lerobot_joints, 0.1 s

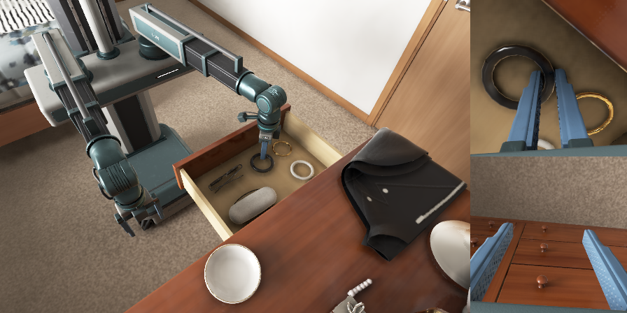R joints 2 97 97 0 -90 -2, 644 -191 14, 0 0 -100, 0 100 0, 80. L joints 7 80 119 0 -90 35, 645 246 14, 0 0 -100, -68 74 0, 14. Torso joints 520. Camera 1051 -184 744, -49 37 -79, 60 80 1
{"right_j1.pos": 2.0, "right_j2.pos": 96.5, "right_j3.pos": 96.5, "right_j4.pos": 0.0, "right_j5.pos": -90.0, "right_j6.pos": -2.0, "right_grip.pos": 100, "left_j1.pos": 7.2, "left_j2.pos": 79.9, "left_j3.pos": 118.6, "left_j4.pos": -0.2, "left_j5.pos": -90.0, "left_j6.pos": 35.3, "left_grip.pos": 18, "t1.pos": 519.8}

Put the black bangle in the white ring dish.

{"right_j1.pos": 2.0, "right_j2.pos": 96.3, "right_j3.pos": 96.3, "right_j4.pos": 0.0, "right_j5.pos": -90.0, "right_j6.pos": -2.0, "right_grip.pos": 100, "left_j1.pos": 7.2, "left_j2.pos": 79.8, "left_j3.pos": 118.4, "left_j4.pos": -0.2, "left_j5.pos": -90.0, "left_j6.pos": 35.3, "left_grip.pos": 1, "t1.pos": 527.5}
